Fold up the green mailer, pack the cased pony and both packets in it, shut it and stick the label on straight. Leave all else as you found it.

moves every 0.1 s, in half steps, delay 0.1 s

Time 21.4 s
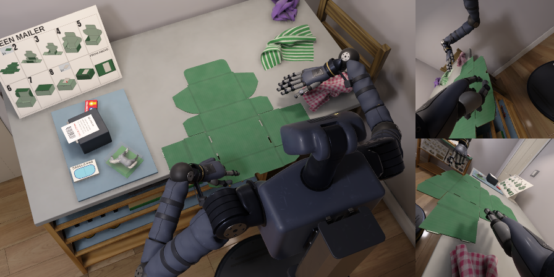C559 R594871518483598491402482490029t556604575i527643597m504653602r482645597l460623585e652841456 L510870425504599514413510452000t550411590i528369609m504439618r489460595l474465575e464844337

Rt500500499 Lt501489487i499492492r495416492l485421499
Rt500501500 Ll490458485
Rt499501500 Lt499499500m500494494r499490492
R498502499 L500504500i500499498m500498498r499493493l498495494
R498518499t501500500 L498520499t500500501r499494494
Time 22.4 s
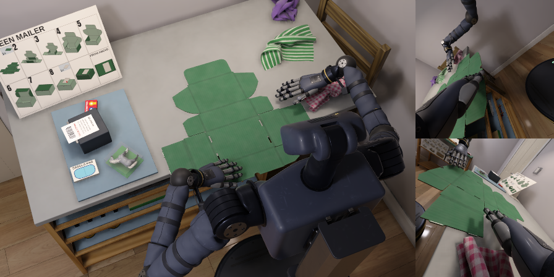C559 R594880518483598491402482490030t558603574i527643597m504653602r482645597l460623585e651844455 L510879425504599513413510452028t555396575i526359600m504347602r482355598l460377585e466845334

R498518499 L501540498e516512493
Rt497501500 L501532498i501498497e513508497
R500500500t499500500 L501520498
R498500499t501500500
R485500493t501500500 Lm501501501
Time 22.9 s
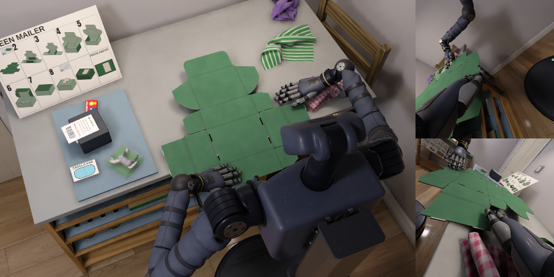C559 R594885517483598491402482490029t555604574i527643597m504653602r482645597l460623585e650845454 L510889425504599514413511452029t555396574i527359600m504346601r482355597l460377585e469847332

R469500487
R459500484 Lm501501502
R456498482
R460498485
R470498489 L499498502m501502502
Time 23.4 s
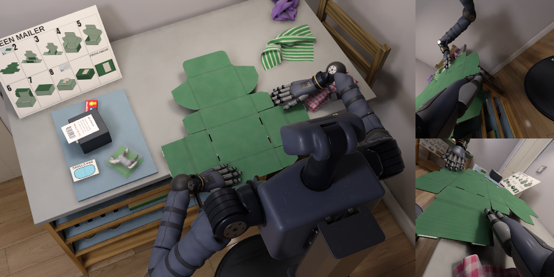C559 R585885514483598491402482490029t556604574i527643597m504653602r482645597l460623585e648847453 L510889425504599514413511452029t555396574i527359600m505346602r482355597l460377585e469847332

R484498494 L498482509494502501500m500503503
R494500498 L498464519490504500500m500502502
L499448533488504498500m499499499
L499444546487502497500
L499460567490502497500m499498498
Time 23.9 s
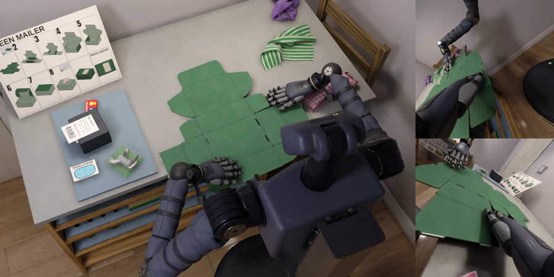C559 R582885513483598491402483490029t556604574i527643597m504653602r482645597l460623585e646848452 L510880429505600507412508454028t555396574i527359600m505348603r482355597l460377585e466848341

L497480586
L496492593e514520600
L497498588500500500500e519514591
L499508574
L498518556
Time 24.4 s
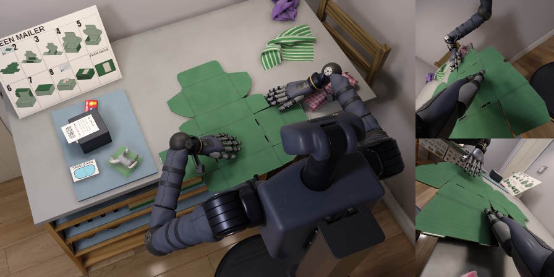C559 R582885513483598491402482490029t556604574i527643597m504653602r482645597l460623585e646848452 L509876452506600503411507454029t555396574i527359600m504346602r482355597l460377585e467853366

L496532530
L497542510
Ri500501499 L500546500
R498496499 L501540496i500498497m500503503
R494478498 L501532496i500499498m500503503
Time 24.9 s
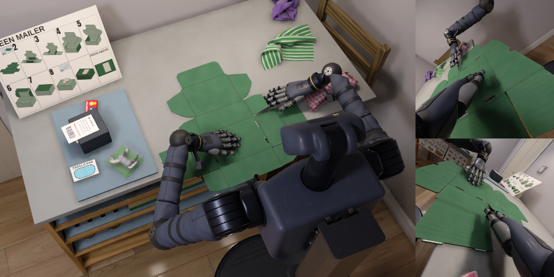C559 R582885513483598491402483490029t556604574i526643598m504653602r482645597l460623585e646848452 L509884458508600505412509454031t555396574i527357597m505343598r482355597l460377585e470854372

R487458494 Li500499499
R468452489 Li501501500m500505506r501502502
R450456482i501502498 Li501501500m500505506r501503503
R437476476 Li501501500m500507509r501503504
R432498475 Li500502502m500508510r501502503
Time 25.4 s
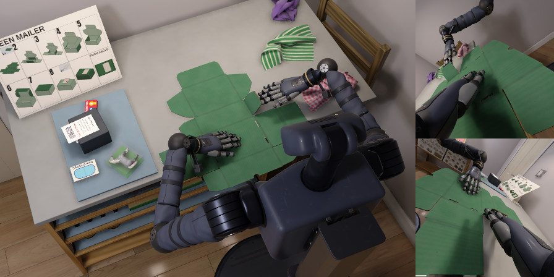C559 R574874509483598492402483490029t556604574i527644596m504653602r482645597l460623585e645847454 L509886458511599507412513454033t555396574i527354593m504342596r482353594l460377585e471855370

R438524478 Li500502502m500509511
R447540482i500499501 Lm500508509r501504506
R462546487 Li500502503m500509510r501505506
R475542493 Li500503503m500509510
R488528498 Li500503503r501505506
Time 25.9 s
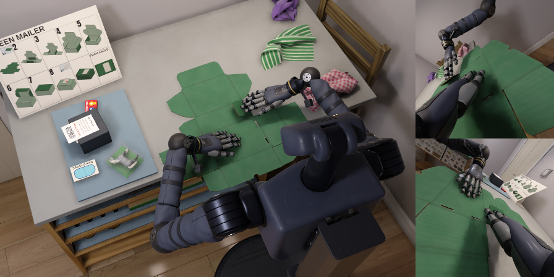C559 R560882504483598491402482490030t556604574i527644597m505654601r482645597l460623585e637851452 L509886458511599507412513454033t555396574i527355594m504343596r482353595l460377585e471855370

Rm499499501 Li500502503m500509510
Li500503504m500509511
Rm499499502 Lm500510511r501506506
R503500503m499499502 Li500504505m500510512
R517488511500498497500 Li500505506m500512513
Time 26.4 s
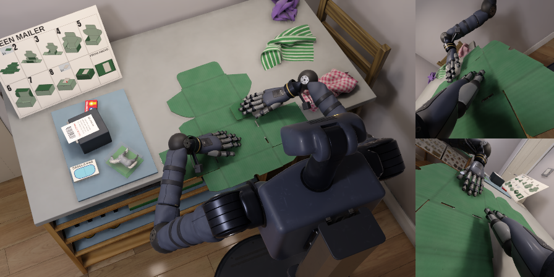C559 R559884504483598491402482490030t556604574i527644597m505654602r482645597l460623585e636852451 L509886458511599508412513454032t555396574i527356595m504343598r482354597l460377585e471855370

R535474521500496497500m499499501
R554458532501494498500m499500500 Li500505506m500513514
R567452529500494500500 Lm500513514
R569458495503490500500m501500500e542490496 Lm500514515
R566472454506486499500 L495518493m500515515r502505505
